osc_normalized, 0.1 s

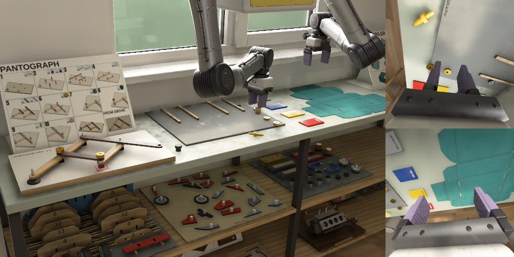R 165 -447 189, 0 0 -100, 0 -100 0, 94. L 45 -39 96, 0 0 -100, 99 15 0, 37. Base. Camera -1130 929 600, 80 -47 -38, -50 -87 2

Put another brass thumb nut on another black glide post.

[0.000, 0.000, 0.000, 0.000, 0.000, 0.000, -1.00, 0.005, -0.014, -0.006, 0.000, 0.000, 0.000, 0.21, 0.000, 0.000, 0.000]
